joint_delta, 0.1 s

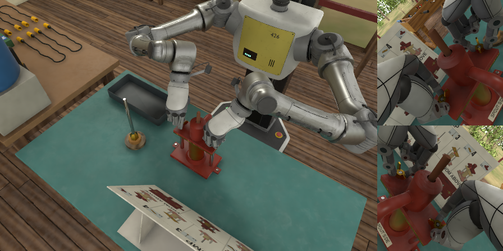R joints 74 43 -40 97 -116 88 -145, 634 -48 169, 0 0 -100, 90 43 0, 4, tips 16 36 134, 17 65 135, 7 47 72, -11 44 63. L joints 77 52 -47 99 -110 81 -145, 633 87 168, 0 0 -100, -91 42 0, 3, tips 16 -37 134, 17 -65 135, 7 -47 74, -11 -44 65. Torso joints 529. Base. Camera 1078 298 878, -50 -36 -79, -59 81 1

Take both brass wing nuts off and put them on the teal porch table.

R499500501499503498494496t500505499i500495499m500500498 L502500499501498503506497t501488496i502513496m500500497r500499497 B500500500
